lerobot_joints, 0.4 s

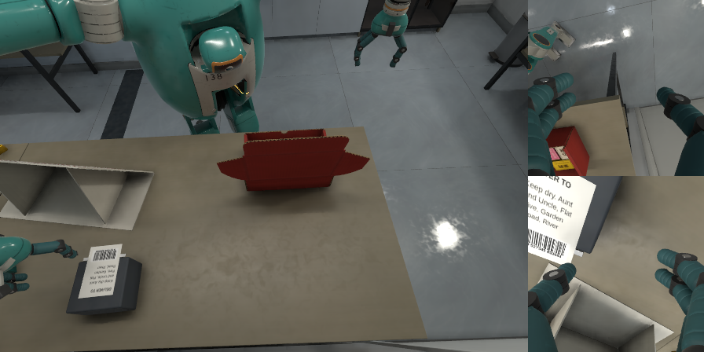R joints 94 98 -112 82 -68 68 -96, 380 -588 927, -4 0 -100, 3 -100 0, 86, tips 0 -52 146, 12 51 147, -12 51 147. L joints 46 111 -47 124 -77 72 76, 308 425 972, 0 0 -100, 70 72 0, 88, tips 0 53 145, 12 -52 147, -12 -52 147. Torso joints 485. Base. Camera 742 -234 1491, -45 25 -86, 53 85 -4
{"right_j1.pos": 94.0, "right_j2.pos": 97.9, "right_j3.pos": -111.8, "right_j4.pos": 82.2, "right_j5.pos": -68.3, "right_j6.pos": 67.6, "right_j7.pos": -96.3, "right_grip.pos": 68, "right_thumb_x.pos": 0.0, "right_thumb_y.pos": -52.1, "right_thumb_z.pos": 145.7, "right_index_x.pos": 11.5, "right_index_y.pos": 50.7, "right_index_z.pos": 146.7, "right_middle_x.pos": -11.5, "right_middle_y.pos": 50.6, "right_middle_z.pos": 146.7, "left_j1.pos": 45.9, "left_j2.pos": 110.9, "left_j3.pos": -47.2, "left_j4.pos": 123.9, "left_j5.pos": -77.2, "left_j6.pos": 72.2, "left_j7.pos": 76.0, "left_grip.pos": 70, "left_thumb_x.pos": 0.0, "left_thumb_y.pos": 53.0, "left_thumb_z.pos": 145.5, "left_index_x.pos": 11.5, "left_index_y.pos": -51.8, "left_index_z.pos": 146.5, "left_middle_x.pos": -11.5, "left_middle_y.pos": -51.9, "left_middle_z.pos": 146.7, "t1.pos": 485.0, "forward.pos": 0.0, "left.pos": 0.0, "turn_left.pos": 0.0}

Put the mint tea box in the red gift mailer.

{"right_j1.pos": 87.8, "right_j2.pos": 100.1, "right_j3.pos": -111.5, "right_j4.pos": 70.6, "right_j5.pos": -63.3, "right_j6.pos": 70.0, "right_j7.pos": -111.2, "right_grip.pos": 68, "right_thumb_x.pos": 0.0, "right_thumb_y.pos": -52.0, "right_thumb_z.pos": 145.7, "right_index_x.pos": 11.5, "right_index_y.pos": 50.2, "right_index_z.pos": 146.6, "right_middle_x.pos": -11.5, "right_middle_y.pos": 51.0, "right_middle_z.pos": 146.7, "left_j1.pos": 45.9, "left_j2.pos": 110.9, "left_j3.pos": -47.2, "left_j4.pos": 123.9, "left_j5.pos": -77.2, "left_j6.pos": 72.3, "left_j7.pos": 76.0, "left_grip.pos": 70, "left_thumb_x.pos": 0.0, "left_thumb_y.pos": 52.8, "left_thumb_z.pos": 145.4, "left_index_x.pos": 11.5, "left_index_y.pos": -52.1, "left_index_z.pos": 146.5, "left_middle_x.pos": -11.5, "left_middle_y.pos": -52.2, "left_middle_z.pos": 146.7, "t1.pos": 485.0, "forward.pos": -0.1, "left.pos": 0.2, "turn_left.pos": 0.0}
